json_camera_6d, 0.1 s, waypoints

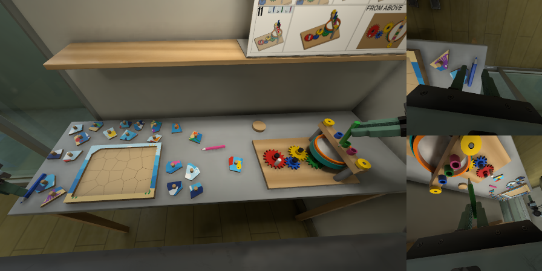R 388 -15 366, -63 8 77, -55 66 -52, 11. L -547 160 421, 0 62 78, -99 -8 6, 35. Base. Head -3 51. Camera 1237, 0 -62 -78
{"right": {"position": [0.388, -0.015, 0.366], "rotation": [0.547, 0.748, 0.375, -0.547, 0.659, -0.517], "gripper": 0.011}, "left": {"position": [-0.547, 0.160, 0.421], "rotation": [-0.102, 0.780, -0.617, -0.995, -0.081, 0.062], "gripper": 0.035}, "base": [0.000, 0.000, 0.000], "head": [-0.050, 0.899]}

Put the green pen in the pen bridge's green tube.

{"right": {"position": [0.432, -0.024, 0.367], "rotation": [0.466, 0.712, 0.524, -0.464, 0.702, -0.541], "gripper": 0.000}, "left": {"position": [-0.546, 0.160, 0.421], "rotation": [-0.102, 0.780, -0.618, -0.995, -0.081, 0.062], "gripper": 0.034}, "base": [0.001, 0.000, 0.000], "head": [-0.052, 0.899]}
